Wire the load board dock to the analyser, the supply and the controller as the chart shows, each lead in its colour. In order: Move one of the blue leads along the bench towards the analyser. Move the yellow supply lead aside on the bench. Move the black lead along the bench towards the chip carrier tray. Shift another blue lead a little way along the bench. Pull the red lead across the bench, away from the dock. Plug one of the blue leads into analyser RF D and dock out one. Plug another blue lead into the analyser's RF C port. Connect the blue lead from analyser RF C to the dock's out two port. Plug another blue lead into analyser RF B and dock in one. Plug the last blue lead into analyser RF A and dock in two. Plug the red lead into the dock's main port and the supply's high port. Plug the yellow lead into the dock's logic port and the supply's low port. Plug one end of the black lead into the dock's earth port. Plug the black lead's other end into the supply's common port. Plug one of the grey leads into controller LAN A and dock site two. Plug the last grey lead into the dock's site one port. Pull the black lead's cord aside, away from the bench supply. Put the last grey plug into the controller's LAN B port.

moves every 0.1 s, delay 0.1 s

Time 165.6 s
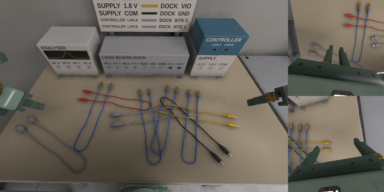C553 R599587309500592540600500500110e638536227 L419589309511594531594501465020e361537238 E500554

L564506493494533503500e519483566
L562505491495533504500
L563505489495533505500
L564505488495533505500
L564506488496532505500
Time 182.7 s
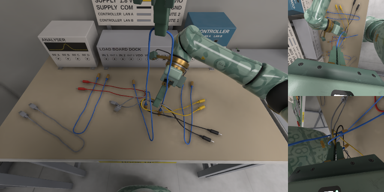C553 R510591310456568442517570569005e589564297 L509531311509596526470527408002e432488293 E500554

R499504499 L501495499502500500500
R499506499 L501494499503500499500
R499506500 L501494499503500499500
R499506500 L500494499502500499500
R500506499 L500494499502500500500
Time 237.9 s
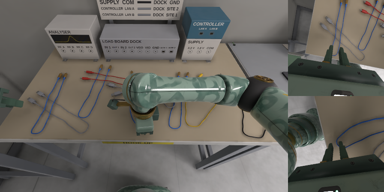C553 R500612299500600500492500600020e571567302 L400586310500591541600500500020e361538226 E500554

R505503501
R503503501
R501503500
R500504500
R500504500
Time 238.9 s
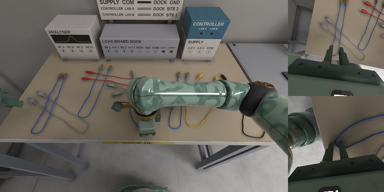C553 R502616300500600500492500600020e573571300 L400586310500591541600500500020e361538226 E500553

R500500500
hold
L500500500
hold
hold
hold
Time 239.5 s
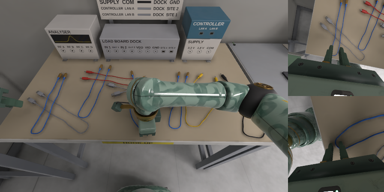C553 R502616300500600500492500600020e573571300 L400586310500591541600500500020e361538226 E500554

R500499500
R500499500500500500481
hold
hold
hold
hold
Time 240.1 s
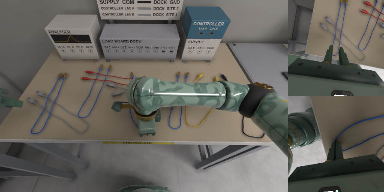C553 R502616300500600500492500600002e573571300 L400586310500591541600500500020e361538226 E500554

hold
R500497499
R500493500
R500485502501500500500
R499478505
R497470511503500500500
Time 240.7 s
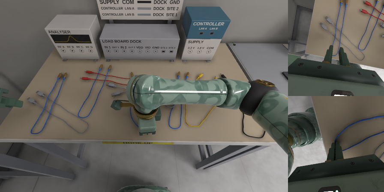C553 R502613300500600500492500600002e573568301 L400586310500591541600500500020e361538226 E500554

R496462515504500500500
R495453518506500500500e494462512
R495447519507500500500e494458511
R496443518507500500500e494453509
R496442516508500500500e494450506
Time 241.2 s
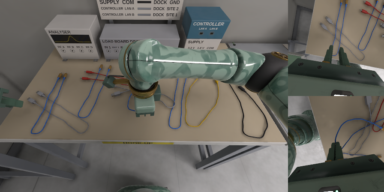C553 R500592308500600509492491599002e570550307 L400586310500591541600500500020e361538226 E500553

R496441515508500500500e494449502
R496441515508500500500e494451499
R497444514507500500500e495457497
R497449512506500500500e495461495
R498457511506500500500e494467494
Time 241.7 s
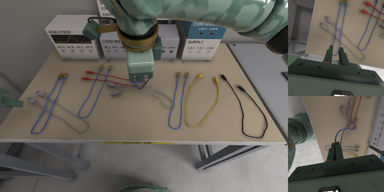C553 R498561316500597522492478597002e567525308 L400586310500591541600500500020e361538226 E500553

R498464508505500500500e497474494
R499473506503500500500e498481495
R499477506502500500500e497484495
R500480505502500500500e496487496
R500480505503500500500e498488496
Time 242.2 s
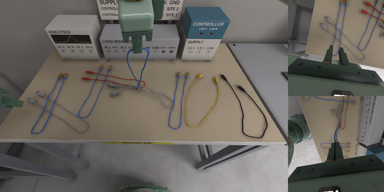C553 R497544320500596529492471595002e565512305 L400587310500591541600500500020e361538226 E500553

R500479505e499489496
R500480504502500500500
R500483504502500500500
R500485503
R500489502501500500500
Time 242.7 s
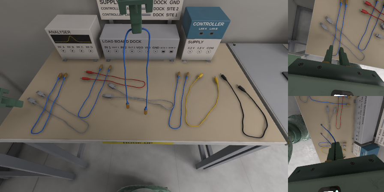C553 R497534323500594533492467594002e564506303 L400586310500591541600500500020e361538226 E500554

R500493501501500500500
R500497501
hold
hold
hold
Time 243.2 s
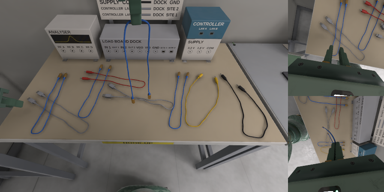C553 R497530324500594534491466594002e564504302 L400586310500591541600500500020e361538226 E500554

hold
hold
hold
R500499499
hold
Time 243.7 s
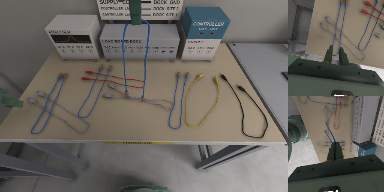C553 R497531324500594534491466594002e564504302 L400586310500591541600500500020e361538226 E500554

hold
hold
hold
hold
hold
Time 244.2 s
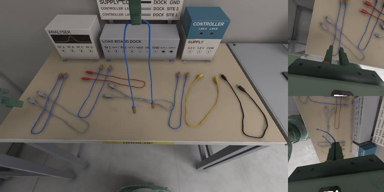C553 R496530324500594534491466594002e564504302 L400586310500591541600500500020e361538226 E500554

hold
hold
hold
hold
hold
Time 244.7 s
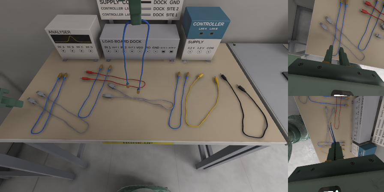C553 R496530324500594534491466594002e564504302 L400586310500591541600500500020e361538226 E500554

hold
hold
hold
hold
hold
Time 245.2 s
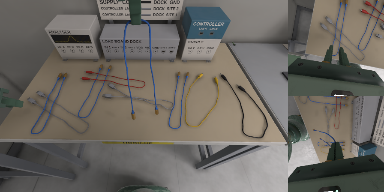C553 R496530324500594534491466594002e564504302 L400586310500591541600500500020e361538226 E500554

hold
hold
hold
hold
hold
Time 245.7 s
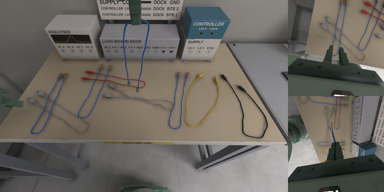C553 R496530324500594534491466594002e564504302 L400586310500591541600500500020e361538226 E500554

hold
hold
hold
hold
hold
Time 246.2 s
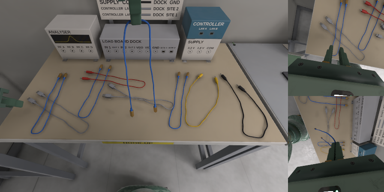C553 R496530324500594534491466594002e564504302 L400586310500591541600500500020e361538226 E500554

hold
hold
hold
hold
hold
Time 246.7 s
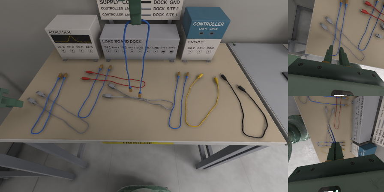C553 R496530324500594534491466594002e564504302 L400586310500591541600500500020e361538226 E500554

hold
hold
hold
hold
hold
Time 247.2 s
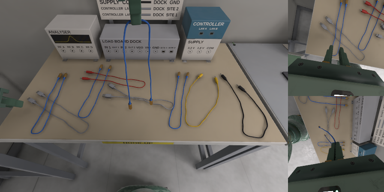C553 R496530324500594534491466594002e564504302 L400586310500591541600500500020e361538226 E500554

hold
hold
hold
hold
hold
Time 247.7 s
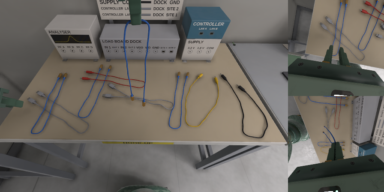C553 R496530324500594534491466594002e564504302 L400586310500591541600500500020e361538226 E500554

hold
R502500503
R504500506
R506500511500501500500e506499499
R508499516500502501500e507499499
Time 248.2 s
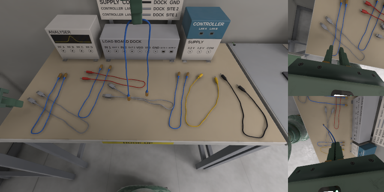C553 R497531325500594534491466594002e564504302 L400586310500591541600500500020e361538226 E500554

R511499522500502501500
R514500526501503501500
R517500532501504501500
R518499537500504501500
R520499541500504501500
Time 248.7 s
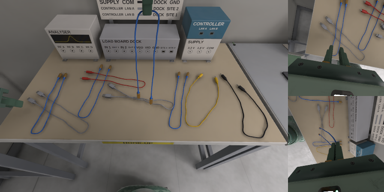C553 R503530337500594534496466594002e568507303 L400586310500591541600500500020e361538225 E500554

R522500545501504502500e499517507
R523500547501505502500e495518506
R523500547501505502500e490516506
R521499544502505501500
R519500540502504501500
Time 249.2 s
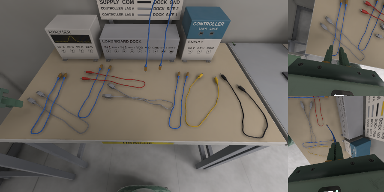C553 R514530358500594533504467594002e566514306 L400586310500591541600500500020e361538226 E500553

R517499534502503501500
R515499529501503501500
R512499524501503500500
R509499519501502500500
R506499513
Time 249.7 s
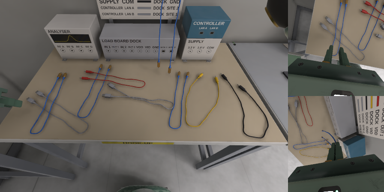C553 R524530378500594533512467594002e556514306 L400586310500591541600500500020e361538225 E500554

R504498508502501500500
R501501503
R500504498
R499509494
R499514491
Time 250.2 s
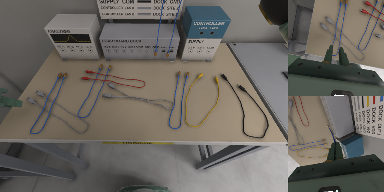C553 R526531381501594534513466593002e554513306 L400586310500591541600500500020e361538225 E500554

R499519487
R498521484
R497522479499500501500
R497522473498500501500
R496522464
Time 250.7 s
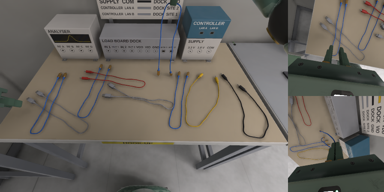C553 R525540376501594535513465593002e567524308 L400586310500591541600500500020e361538225 E500554

R495521456497500500500
R494521449496500500500
R494522446495500500500
R494526444494500500500
R494529447494500500500e516506495
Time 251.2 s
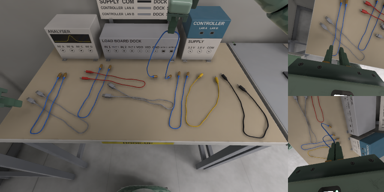C553 R522551354501595532513468594001e582528306 L400586310500591541600500500020e361538225 E500554

R494534450493500500500e511513497
R494539452493499500500e508518498
R495544455492500500500e505522499
R495547458492500500500
R495549464491500500500
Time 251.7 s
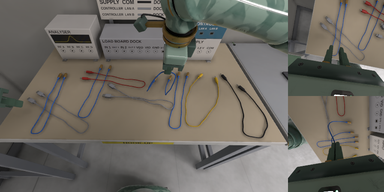C553 R519570328500597523512477597001e588536304 L400586310500591541600500500020e361538226 E500554

R496550469491500500500
R497548475492500501500e499539494
R498545480493500501500e499539492
R498540485494500500500e499534492
R499536489495499500500
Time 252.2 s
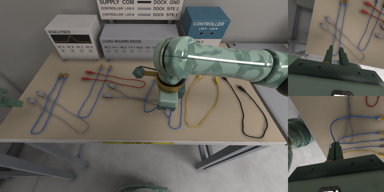C553 R517598311500600508513492599001e588554302 L400586310500591541600500500020e361538226 E500554

R499527494496499500500
R500521496497500500500
R500514498
R500509499499500500518
hold
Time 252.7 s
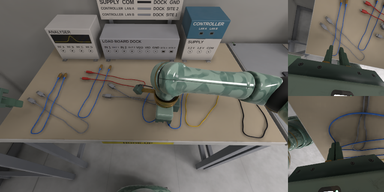C553 R516612308500600501513499599001e587564299 L400586310500591541600500500020e361538226 E500554

R500501500
hold
R500499500
R500494500
R500487500
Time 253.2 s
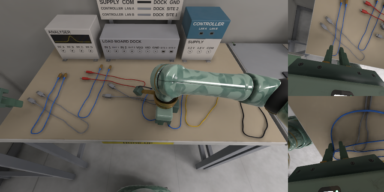C553 R516613308500600500512500599019e587565298 L400586310500591541600500500020e361538226 E500554

R500475500
R500464500
R500453500e500465510
R500450500
R500459499
